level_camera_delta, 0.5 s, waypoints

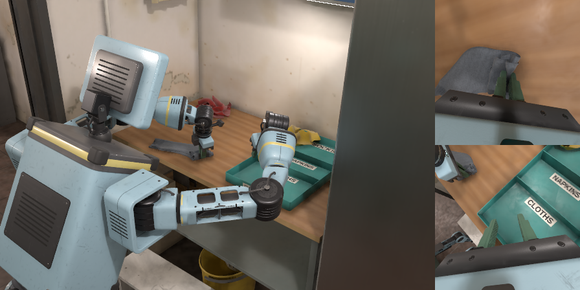R 159 830 1485, -16 83 54, 96 1 27, 43. L -62 949 1690, -5 95 30, 41 29 -87, 8. Base. Camera 969, 0 47 88, 100 0 0

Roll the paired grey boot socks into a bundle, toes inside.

R501500500500501500500 L529496475500501500499 B500500500
